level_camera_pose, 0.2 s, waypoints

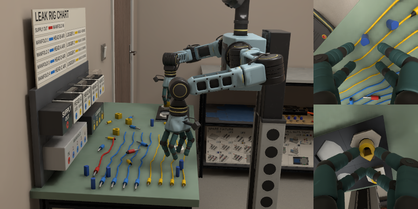R 76 491 1932, 1 100 1, 35 -2 94, 21, tips 19 -16 131, 19 21 131, -19 6 127, -19 -6 126. L 77 485 1218, 0 100 0, -73 0 -68, 36, tips 19 26 131, 19 -26 131, -19 -26 131, -19 26 131. Base. Camera 542, 0 25 97, 100 -2 0
R519623733501600501535498594021t500500500i500500500m500500500r500500500 L519621554500600500427500432036t500500500i500500500m500500500r500500500 B500500500

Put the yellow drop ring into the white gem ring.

R519624733501600501535499594006t500515494i500477491m500492496r500508496 L519621554500600500427500432035r500500499
